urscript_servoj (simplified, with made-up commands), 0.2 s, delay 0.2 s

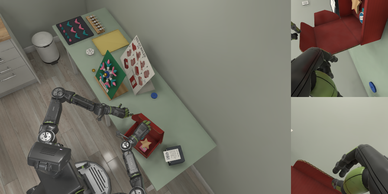R joints 109 29 -109 107 9 -60 104, 618 -17 1128, 74 19 -65, 63 16 76, 9, tips 14 34 124, 22 57 125, 4 58 125, -10 43 56, -22 41 52. L joints 84 57 -85 115 37 -40 -15, 585 182 1027, 84 23 -50, -26 97 1, 71, tips 15 12 123, 15 -104 124, 6 -43 74, -10 -40 66, -21 -39 60. Torso joints 397. Base. Camera 224 -346 2444, 34 34 -88, 82 -57 10
right: servoj([1.9073, 0.5010, -1.9098, 1.8746, 0.1630, -1.0462, 1.8212])
right: rq_move(232)
right: set_thumb([0.014, 0.034, 0.124])
right: set_index([0.022, 0.057, 0.125])
right: set_middle([0.004, 0.058, 0.125])
right: set_ring([-0.010, 0.043, 0.056])
right: set_little([-0.022, 0.041, 0.052])
left: servoj([1.4585, 1.0027, -1.4853, 2.0129, 0.6520, -0.6928, -0.2698])
left: rq_move(67)
left: set_thumb([0.015, 0.012, 0.123])
left: set_index([0.015, -0.104, 0.124])
left: set_middle([0.006, -0.043, 0.074])
left: set_ring([-0.010, -0.040, 0.066])
left: set_little([-0.021, -0.039, 0.060])
set_torso([0.397])
set_base([0.000, 0.000, 0.0000])

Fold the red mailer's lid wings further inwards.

right: servoj([2.0405, 0.5990, -1.9489, 1.9480, 0.3125, -0.9243, 1.6717])
right: rq_move(126)
right: set_thumb([0.015, 0.015, 0.125])
right: set_index([0.024, 0.077, 0.126])
right: set_middle([0.006, 0.078, 0.125])
right: set_ring([-0.010, 0.039, 0.064])
right: set_little([-0.021, 0.040, 0.058])
left: servoj([1.4606, 1.0014, -1.4852, 2.0117, 0.6550, -0.6936, -0.2715])
left: set_index([0.015, -0.106, 0.124])
left: set_middle([0.006, -0.044, 0.074])
left: set_little([-0.021, -0.039, 0.059])
set_torso([0.396])
set_base([0.000, 0.000, -0.0005])
